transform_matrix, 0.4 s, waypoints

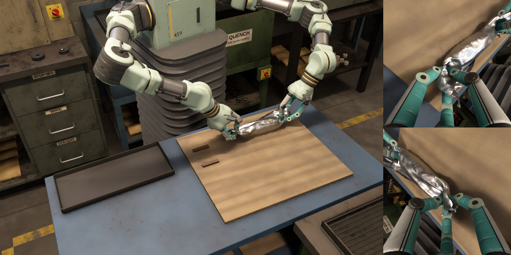R 473 -55 43, 10 54 -83, -15 -82 -55, 1, tips 0 -9 144, 7 4 143, -7 3 143. L 510 147 42, -11 -54 -84, -16 -82 55, 0, tips 0 7 148, 7 -5 149, -7 -5 149. Camera 1253 -711 921, -65 40 -64, 55 83 -4
right matrix: 0.983 -0.154 0.100 0.473 -0.183 -0.818 0.545 -0.055 -0.002 -0.554 -0.833 0.043; gripper: 0.001; thumb: 0.000 -0.009 0.144; index: 0.007 0.004 0.143; middle: -0.007 0.003 0.143
left matrix: 0.982 -0.157 -0.106 0.510 -0.189 -0.820 -0.540 0.147 -0.002 0.550 -0.835 0.042; gripper: 0.000; thumb: 0.000 0.007 0.148; index: 0.007 -0.005 0.149; middle: -0.007 -0.005 0.149

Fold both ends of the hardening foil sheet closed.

right matrix: 0.983 -0.170 0.070 0.474 -0.184 -0.908 0.376 -0.051 0.000 -0.383 -0.924 0.047; gripper: 0.018; thumb: 0.000 0.011 0.131; index: -0.017 -0.010 0.123; middle: 0.018 -0.010 0.123
left matrix: 0.982 -0.175 -0.070 0.511 -0.188 -0.909 -0.373 0.142 0.001 0.379 -0.925 0.046; gripper: 0.042; thumb: 0.000 -0.024 0.127; index: -0.027 0.015 0.117; middle: 0.028 0.016 0.116
